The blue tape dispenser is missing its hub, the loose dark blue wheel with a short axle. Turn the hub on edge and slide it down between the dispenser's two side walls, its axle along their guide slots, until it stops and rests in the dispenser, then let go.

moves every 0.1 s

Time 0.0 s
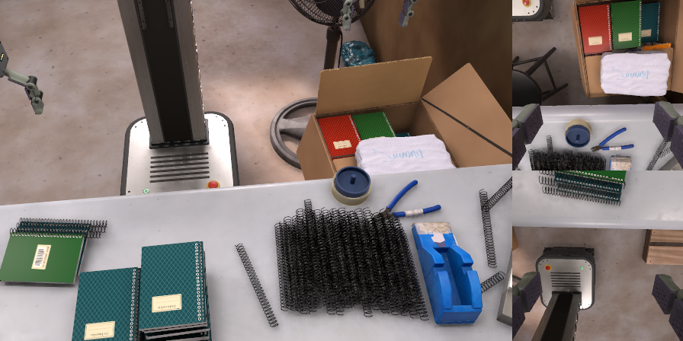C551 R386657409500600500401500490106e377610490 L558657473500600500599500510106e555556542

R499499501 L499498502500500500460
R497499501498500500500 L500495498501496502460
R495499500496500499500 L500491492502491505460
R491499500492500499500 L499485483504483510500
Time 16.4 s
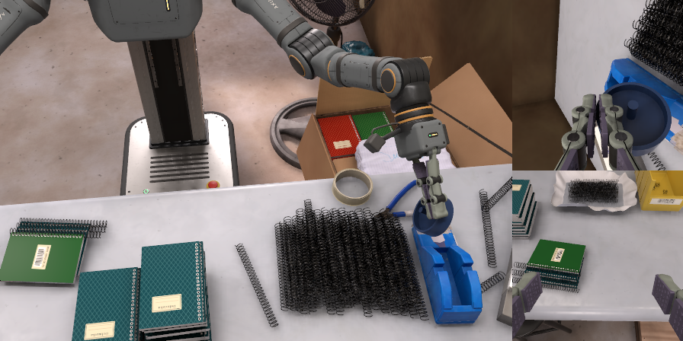C551 R361655405508564424401500490106e326688476 L573676370525554420477584549003e527681481

L516509460491490467500
L512512466492492472500
L509513473493494476500
L505512480495495482500
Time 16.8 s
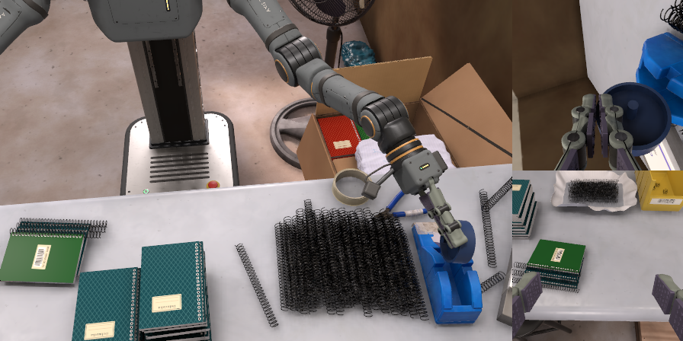C551 R361655405508564424401500490106e325688476 L578679359547536419500592540003e519682476

L503511486496497487500
L501508492498498492500
hold
hold
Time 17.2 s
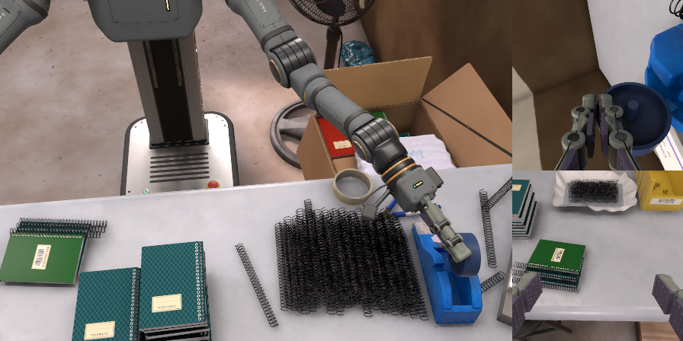C551 R361655405508564424401500490106e325688476 L579682355552527419509592537003e516681474

hold
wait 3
L499499502
hold
L500500502
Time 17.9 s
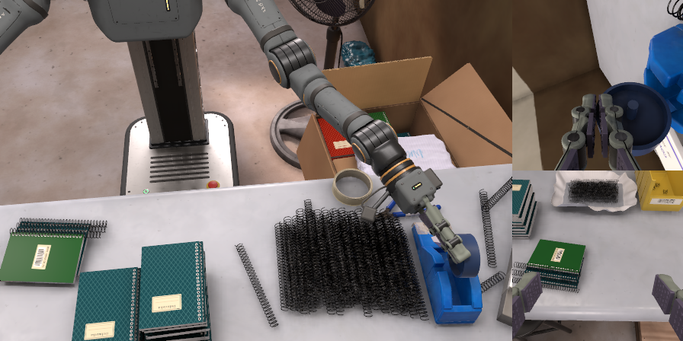C551 R361655405508564424401500490106e325688476 L579682355553527420510592538003e516681474

L501501502499499501500
L501502503
L501503503
L501505503
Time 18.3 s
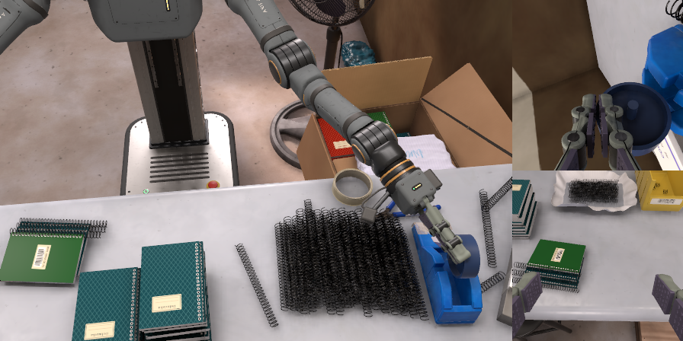C551 R361655405508564424401500490106e325688476 L579683355553527420508592537003e516681474

L500506502
L500507502
L499507501
L499507501
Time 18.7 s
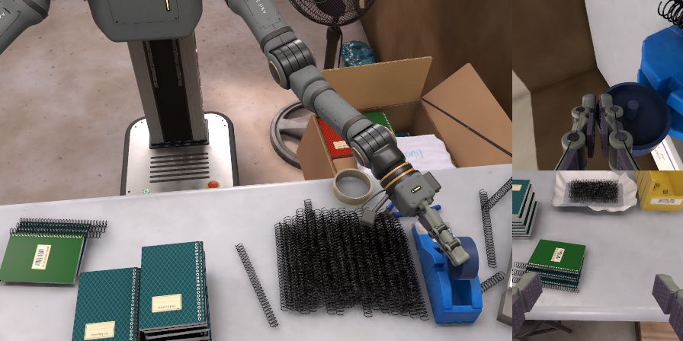C551 R361655405508564424401500490106e325688476 L580685355553527420509593537003e516682474

L499507501
L500507502
L500506502
L500507502
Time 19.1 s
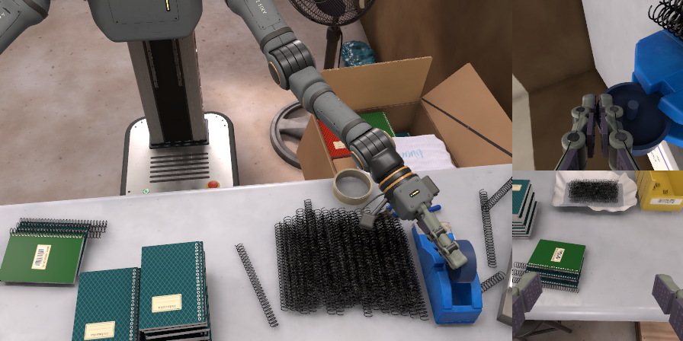C551 R361655405508564424401500490106e325688476 L580688355553527420508593537003e516683474

L500506502
L500507502
L500507502
L500507502
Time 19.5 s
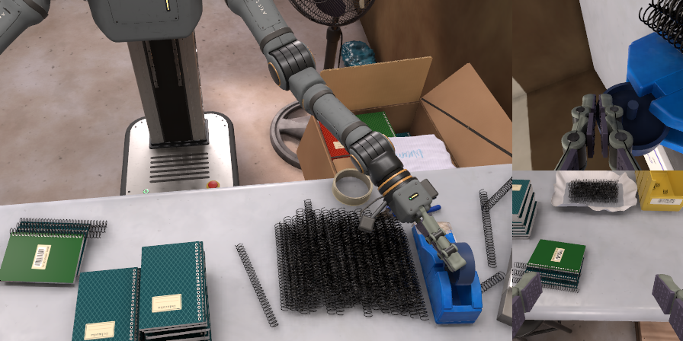C551 R361655405508564424401500490106e325688476 L580690355553527420508592537003e516683475

L500507502
L499507502
L499506502
L499506502
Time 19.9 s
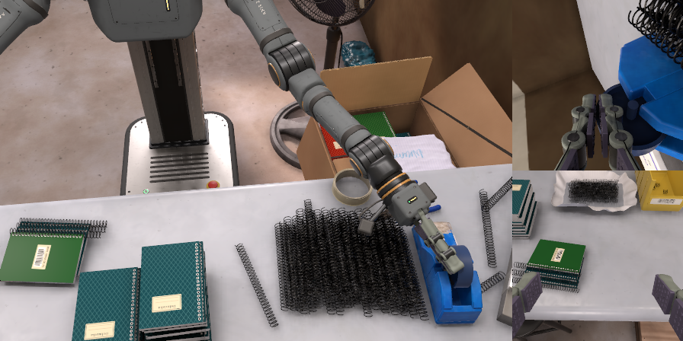C551 R361655405508564424401500490106e325688476 L580693355553527420508593537003e516684475

L500506501
L500505501
L500503502
L499502502
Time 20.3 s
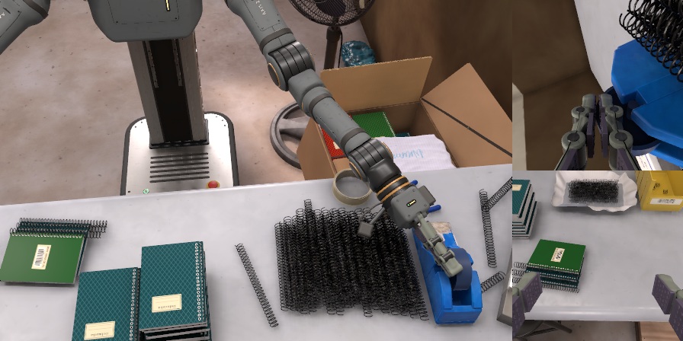C551 R361655405508564424401500490106e325688476 L580695355553527420509593537003e516684475

L499501502
L499501502
L499501502
L499501502
L500499502
hold
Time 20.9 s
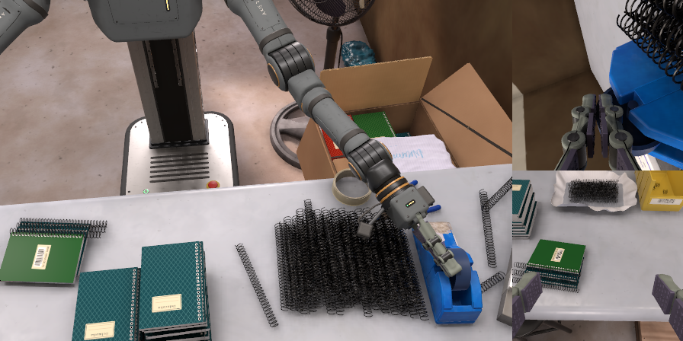C551 R361655405508564424401500490106e325688476 L580695355553527420509593537003e516684475

hold
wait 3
L499499501500500500514
L499499501500500500505
hold
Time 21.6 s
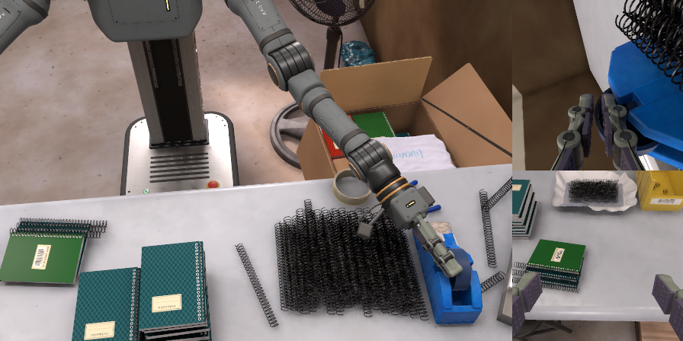C551 R361655405508564424401500490106e325688476 L580696355553527420508592537011e516684475

hold
hold
L500498502
hold
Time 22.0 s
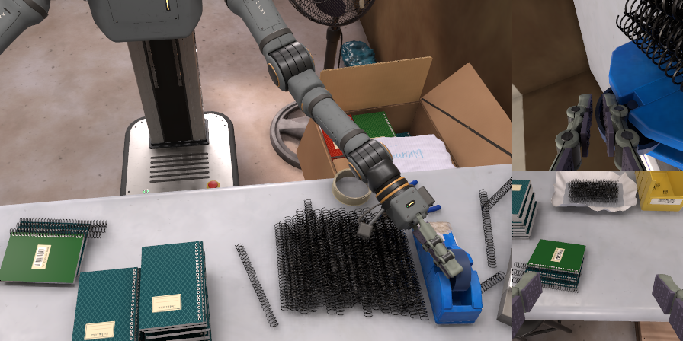C551 R361655405508564424401500490106e325688476 L580695355553527420508592537011e516684475

L499498502
L497498502
L494498502
L489498502
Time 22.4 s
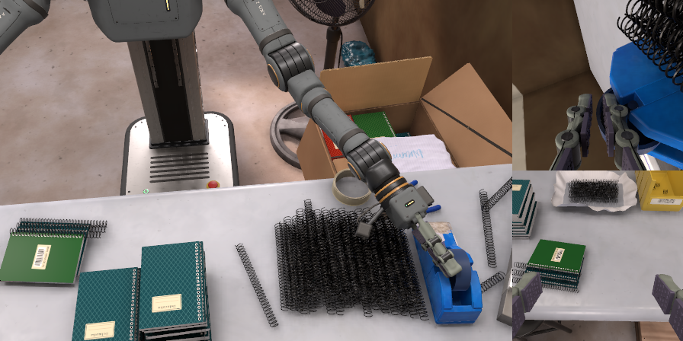C551 R361655405508564424401500490106e325688476 L579695355553527420508592537011e516685475

L487494510
L487488521
L489478527
L491469526
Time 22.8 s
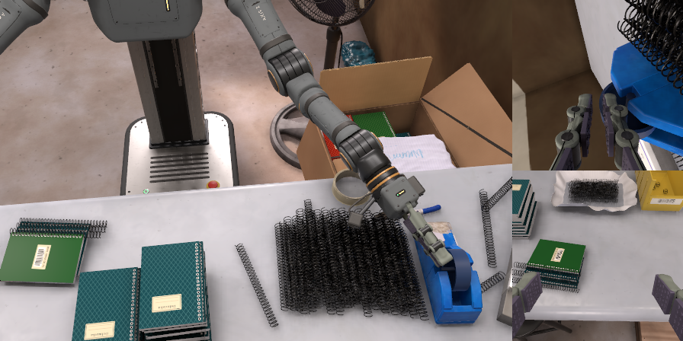C551 R361655405508564424401500490106e325688476 L575692360553527420508592537011e516692479

L494467519
L495471513
L497480508
hold
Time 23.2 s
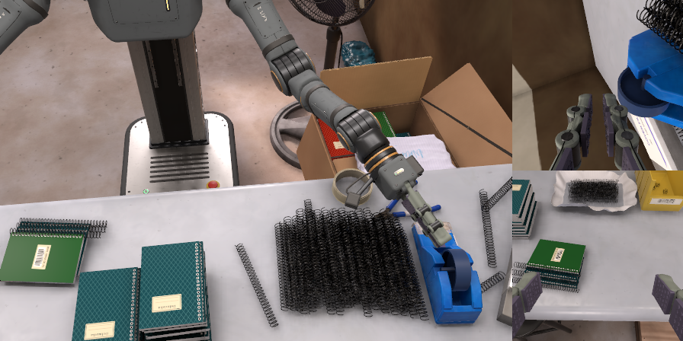C551 R361655405508564424401500490106e325688476 L574684364553527420508592537011e518695482

hold
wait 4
L500498501
L501498501
hold
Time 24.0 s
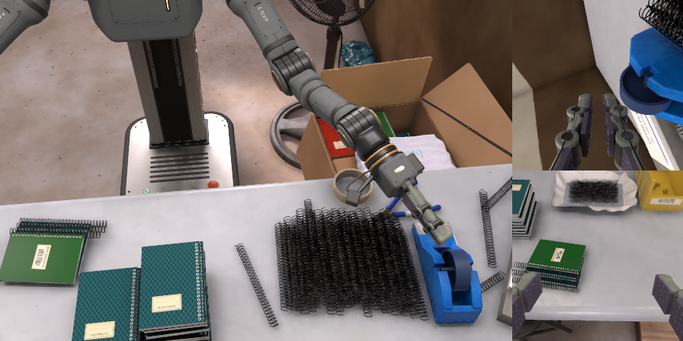C551 R361655405508564424401500490106e325688476 L574683364553527420508592537011e518694483

hold
hold
L499488502500500500540
L499477503500500500540
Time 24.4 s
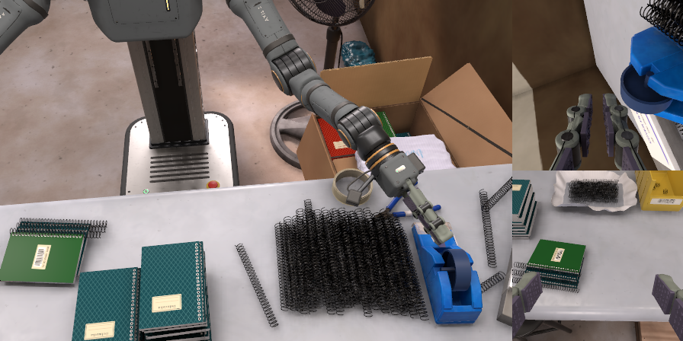C551 R361655405508564424401500490106e325688476 L574682364553527420508592537011e518694482

L498464503500500500540
L498459503500500500540
L498460503500500500540
L498465502500500500540
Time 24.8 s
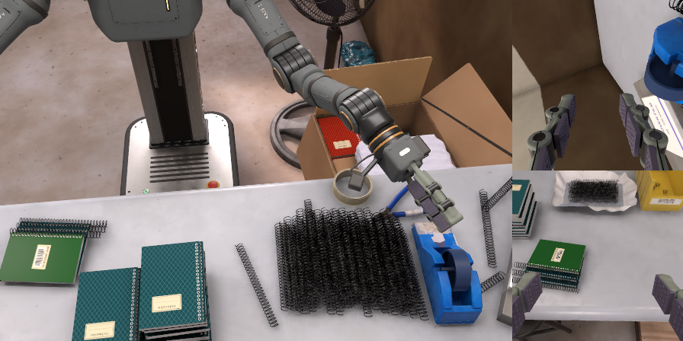C551 R361655405508564424401500490106e325688476 L574671365553527420508592537053e519691480

L499476502500500500540
L499486501500500500540
L500494501500500500532
hold
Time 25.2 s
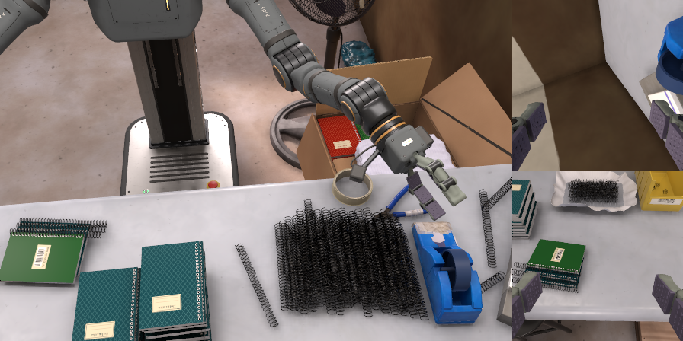C551 R361655405508564424401500490106e325688476 L574667365553528420508592537105e519688479

hold
hold
hold
hold
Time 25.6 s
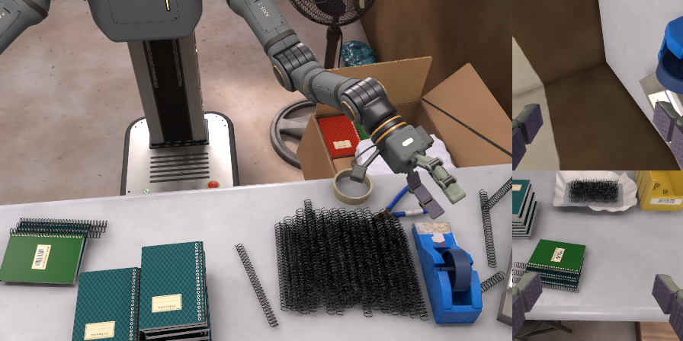C551 R361655405508564424401500490106e325688476 L574667365553528420508592537106e519688479

hold
hold
hold
hold
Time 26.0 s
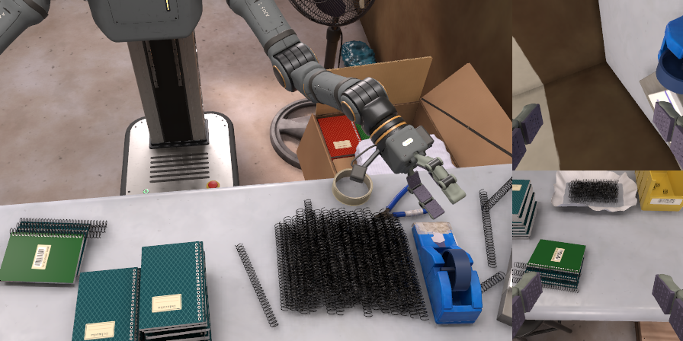C551 R361655405508564424401500490106e325688476 L574667365553528420508592537106e519688479

hold
hold
hold
hold
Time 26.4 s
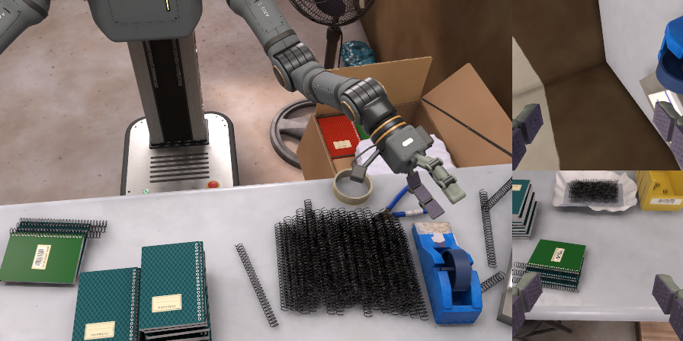C551 R361655405508564424401500490106e325688476 L574667365553528420508592537106e519688479

hold
hold
hold
hold
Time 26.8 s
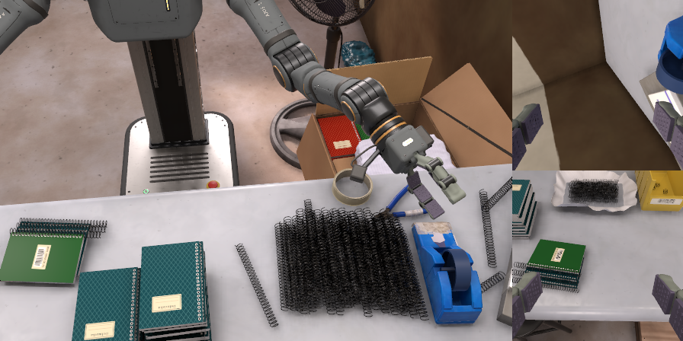C551 R361655405508564424401500490106e325688476 L574667365553528420508592537106e519688479

done
